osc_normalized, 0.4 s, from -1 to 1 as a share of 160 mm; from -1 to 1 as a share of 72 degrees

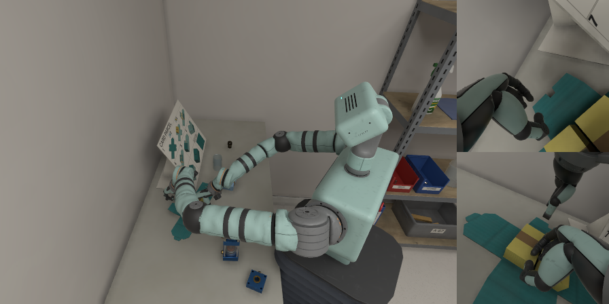R 512 145 30, -14 32 -94, 96 28 -4, 4, tips 15 27 90, 15 51 92, 5 36 62. L 618 187 50, -17 -5 -98, -95 -27 17, 14, tips 14 -20 90, 15 -56 91, 5 -37 62. Base. Camera -22 689 958, 46 -64 -62, -80 -60 3

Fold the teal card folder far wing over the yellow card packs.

[0.000, 0.000, 0.000, 0.000, 0.000, 0.000, 0.84, 0.000, 0.000, 0.000, 0.000, 0.000, 0.000, 0.000, 0.000, 0.000, 0.110, 0.030, -0.156, 0.000, 0.000, 0.000, 0.62, 0.000, 0.000, 0.000, 0.000, 0.000, 0.000, 0.000, 0.000, 0.000, 0.000, 0.000, 0.000]
